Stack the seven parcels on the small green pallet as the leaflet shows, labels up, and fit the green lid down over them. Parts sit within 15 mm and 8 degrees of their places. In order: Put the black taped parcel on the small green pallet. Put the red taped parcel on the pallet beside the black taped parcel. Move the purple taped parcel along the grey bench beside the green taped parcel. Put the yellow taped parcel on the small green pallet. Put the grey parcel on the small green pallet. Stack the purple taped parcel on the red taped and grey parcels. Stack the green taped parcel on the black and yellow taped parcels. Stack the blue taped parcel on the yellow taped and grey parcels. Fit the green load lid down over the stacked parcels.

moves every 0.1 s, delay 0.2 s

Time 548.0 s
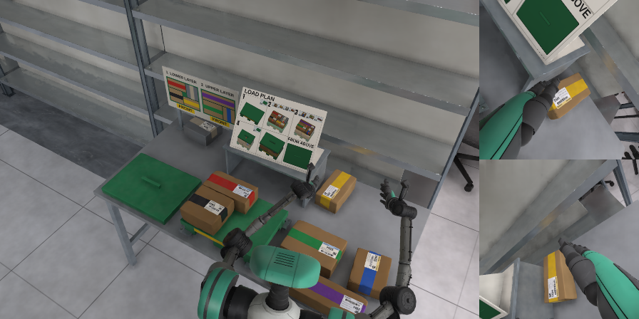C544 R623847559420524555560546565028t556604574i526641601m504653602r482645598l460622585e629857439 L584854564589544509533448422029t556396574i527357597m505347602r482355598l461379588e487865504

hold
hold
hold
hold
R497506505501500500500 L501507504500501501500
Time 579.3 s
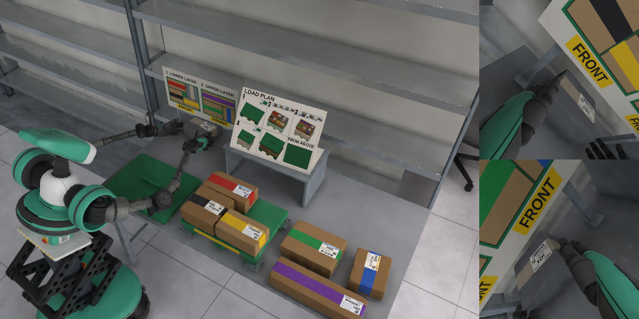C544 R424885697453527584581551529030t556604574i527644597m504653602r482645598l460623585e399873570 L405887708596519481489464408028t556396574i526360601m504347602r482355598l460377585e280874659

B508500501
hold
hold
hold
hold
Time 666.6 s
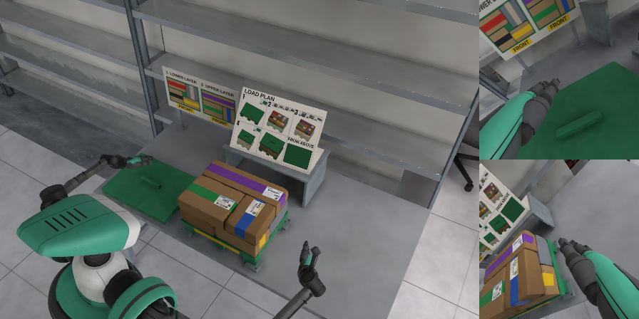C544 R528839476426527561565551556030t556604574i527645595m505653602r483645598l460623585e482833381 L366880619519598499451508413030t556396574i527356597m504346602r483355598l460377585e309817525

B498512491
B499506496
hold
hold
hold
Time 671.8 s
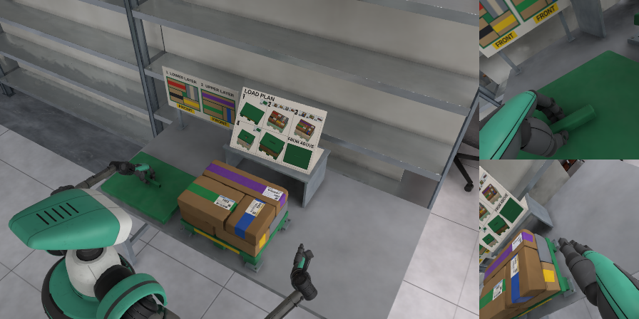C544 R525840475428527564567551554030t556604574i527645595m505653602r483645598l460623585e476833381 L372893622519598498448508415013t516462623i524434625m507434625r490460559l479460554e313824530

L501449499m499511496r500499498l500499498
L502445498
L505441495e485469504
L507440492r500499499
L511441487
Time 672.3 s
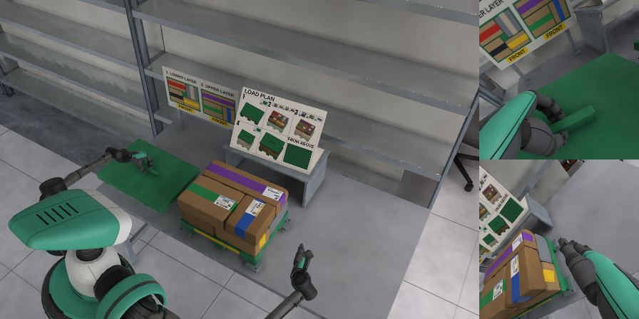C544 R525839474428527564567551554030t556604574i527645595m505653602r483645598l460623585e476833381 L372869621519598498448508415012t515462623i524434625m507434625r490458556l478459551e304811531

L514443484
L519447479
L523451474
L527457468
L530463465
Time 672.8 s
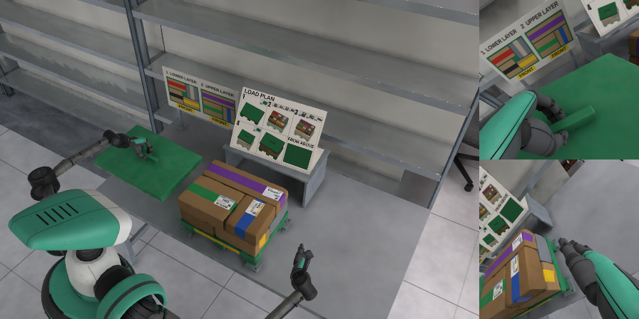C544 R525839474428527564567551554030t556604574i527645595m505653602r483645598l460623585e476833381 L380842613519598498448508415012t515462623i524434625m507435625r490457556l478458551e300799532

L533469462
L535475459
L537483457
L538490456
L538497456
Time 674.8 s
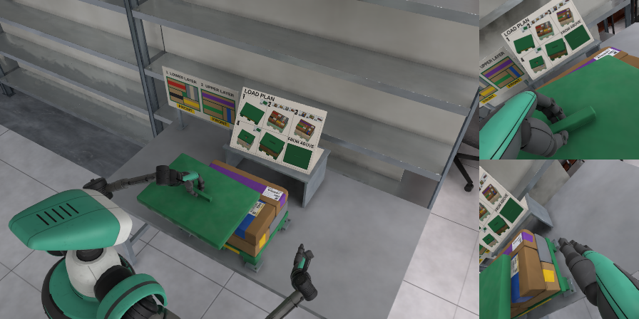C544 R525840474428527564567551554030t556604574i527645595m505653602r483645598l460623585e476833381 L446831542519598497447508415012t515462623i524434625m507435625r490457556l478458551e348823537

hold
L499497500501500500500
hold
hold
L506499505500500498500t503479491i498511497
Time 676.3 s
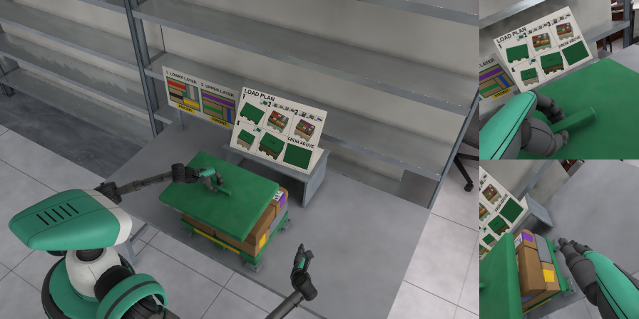C544 R525840474428527564567551554030t556604574i527645595m505653602r483645598l460623585e476833381 L466834553535594496448516416012t516462624i523434625m506435625r490457556l478458551e357826534

L513503504
L512500504
L512498503
L511498503
L510497502
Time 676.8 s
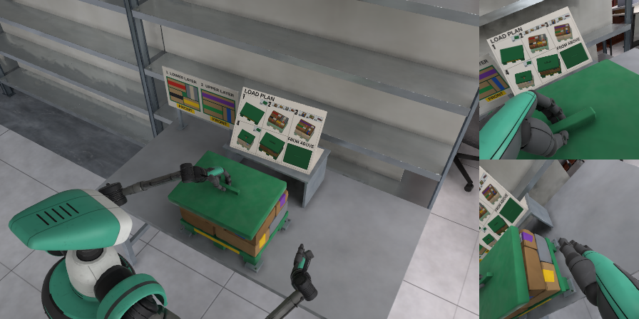C544 R525840474428527564567551554030t556604574i527645595m505653602r483645598l460623585e476833381 L474837557536593496449516416012t516462624i523434625m506435625r490457556l478458551e363825533

L506497501
hold
L499498500500500499500
hold
hold
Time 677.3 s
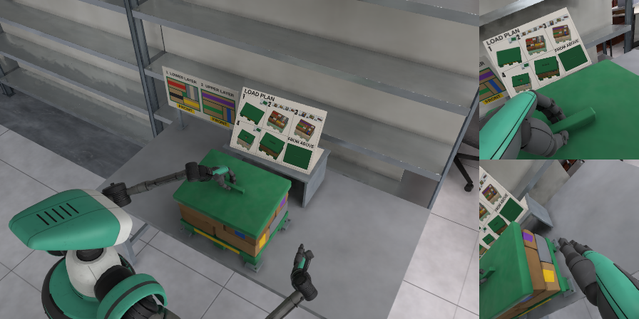C544 R525840474428527564567551554030t556604574i527645595m505653602r483645598l460623585e476833381 L478837558536593496449516416012t516462624i523434625m506435625r490457556l478458551e366824532

L498498499499500498500
L498499500497501494500
L498501500496501494500
L499502501
L501502500499500500500
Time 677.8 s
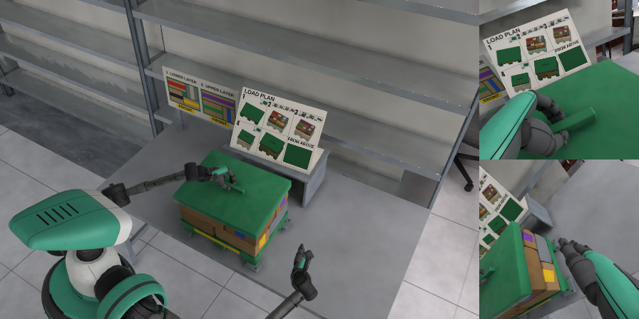C544 R525840474428527564567551554030t556604574i527645595m505653602r483645598l460623585e476833381 L477837558541591494449517416012t516462624i523434625m506435625r490457556l478458551e363826532

L501503500499500501500
L501502500499500502500
L500503500
L500502500500500501500
L500503500500500502500
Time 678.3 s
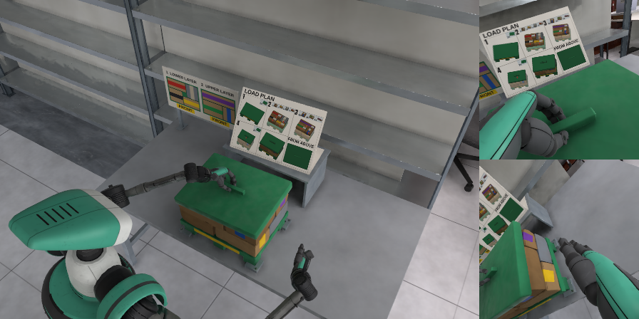C544 R525840474428527564567551554030t556604574i527645595m505653602r483645598l460623585e476833381 L478840558540591491449514415012t515462624i523434625m506435625r490457556l478458551e364826531

L501503500
L501503499499500502500
L500503499
L500502500499500501500
L500503501500500502500
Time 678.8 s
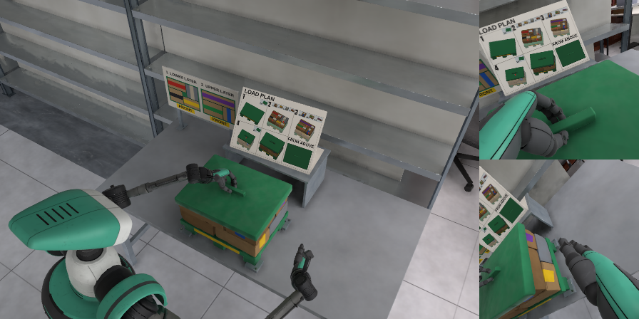C544 R525840474428527564567551554030t556604574i527645595m505653602r483645598l460623585e476833381 L479843558537592490448511415012t515462624i523434625m506435625r490457556l478458551e366826531

L500503500500500502500
L500502500
L500503500499500501500
L500503500
L500503499i499512496m499510497
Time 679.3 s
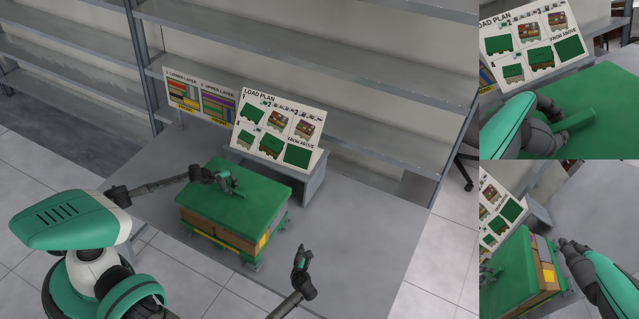C544 R525840474428527564567551554030t556604574i527645595m505653602r483645598l460623585e476833381 L479846558535593489448510415012t515462624i523434625m506435625r490457556l478458551e367826530

L499503499
hold
hold
L500502500500500501500t501489496i499506498m500505498
L500500500t500499500i500499500m500500501
L499499500t500501500m500499500
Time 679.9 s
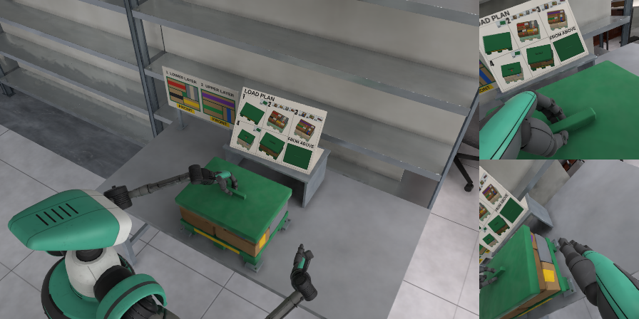C544 R525840474428527564567551554030t556604574i527645595m505653602r483645598l460623585e476833381 L479846558535593489448509415012t515462623i523434625m506435625r490457556l478458551e367826530

L499498500t500501500i500498500m500498500
L500491501t500502500i500498500m500498500
L500481500t500502500i500498500m500497500
L499471499t500514500i500492500m500492500r500500503l500501503e503487506
L497468497t500509500i500498500m500499500r500501504
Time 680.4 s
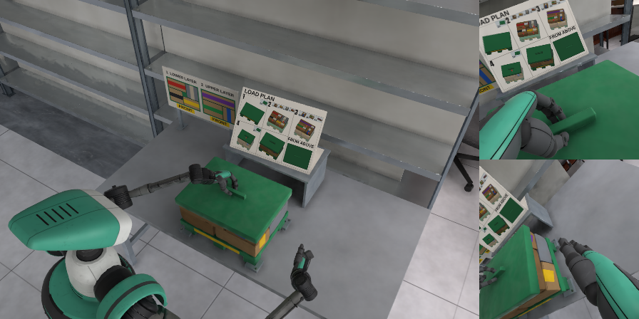C544 R525840474428527564567551554030t556604574i527645595m505653602r483645598l460623585e476833381 L479844559534593489448509415018t515465624i523431625m506432625r490457556l478458551e368825531

L492469493t500511500i500494500m500495500r500503504
L486473487t500511500i500491500m500492500r500502505l501501505
L479477482t500515500i500485500m500485500r500500504
L474481478t500518500i500483500m500483500r500500504l500500503
L471483475t500518500i500485500m500482500l500500502
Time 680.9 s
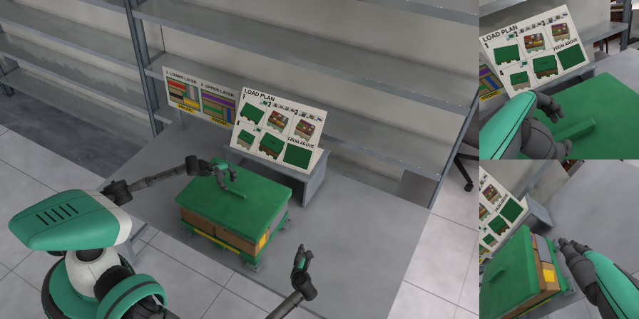C544 R525840474428527564567551554030t556604574i527645595m505653602r483645598l460623585e476833381 L475830555534593489448509415044t515481624i524421625m506422626r490460562l478460556e366821534

L472485474t500518500i500483499m500483499r500500502
L477488478t500517499i500487499m500486500r500500502
L483491484m500491500e490498504
L490495492l501501501
L496498497
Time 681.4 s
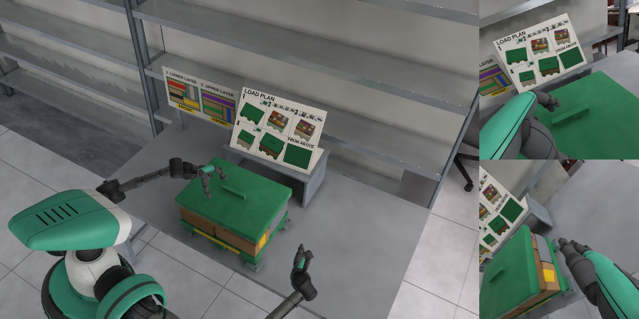C544 R525839474428527564567551554030t556604574i527645595m505653602r483645598l460623585e476833381 L463822543534593490448509415096t515509624i524395624m506396626r490460566l478460559e359822535

hold
hold
hold
hold
hold
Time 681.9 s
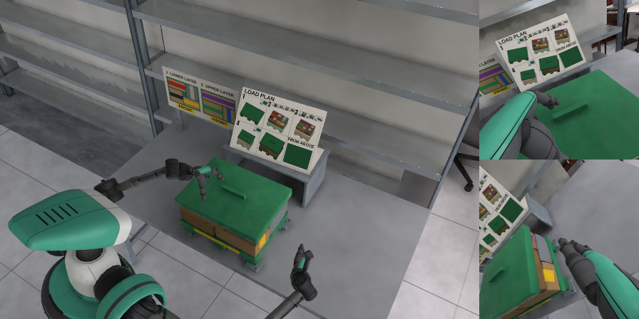C544 R525840474428527564567551554030t556604574i527645595m505653602r483645598l460623585e476833381 L461822541534594489448509415096t515512623i524394624m506394626r490460566l479461560e358822536

hold
hold
hold
hold
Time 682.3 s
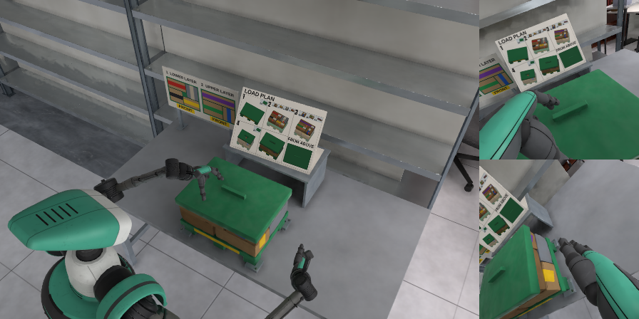C544 R525840474428527564567551554030t556604574i527645595m505653602r483645598l460623585e476833381 L461822541534594489448509415096t515512623i524394624m506394626r490460566l479461560e358822536

hold
hold
hold
hold
hold
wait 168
done
